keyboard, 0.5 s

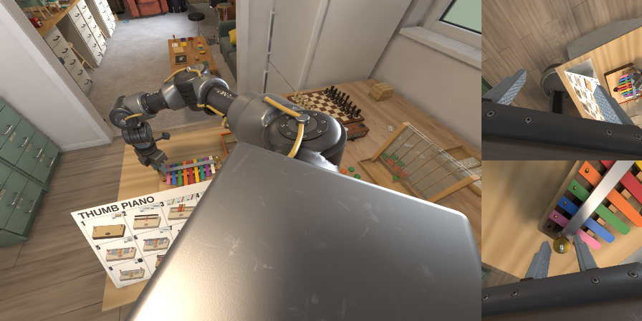R -342 633 450, 0 100 0, 89 0 -45, 37. L -568 219 59, 0 100 0, 41 0 91, 110. Head -66 52. Camera 1499, 0 79 62, 100 0 0

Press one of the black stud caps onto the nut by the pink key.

R> d43 r46 w1 e9 z2
